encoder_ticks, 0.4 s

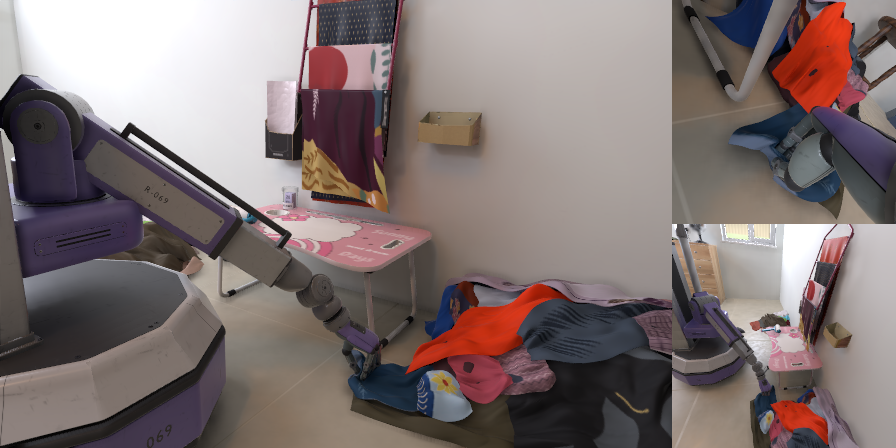R joints 40 53 111 -38 -21 52, 479 -398 15, 1 -2 -100, 49 -87 2, 3, tips 16 36 120, 20 54 121, 4 54 122, -13 48 119, -28 50 106. Torso joints 70. Camera -378 -853 622, 82 52 -26, 54 -84 3
2506,2650,111,1616,1814,2642,3,16,36,120,20,54,121,4,54,122,-13,48,119,-28,50,106,70

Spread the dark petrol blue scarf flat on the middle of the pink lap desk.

2507,2654,91,1629,1810,2631,0,18,52,113,20,40,115,5,48,120,-13,47,119,-28,50,107,70
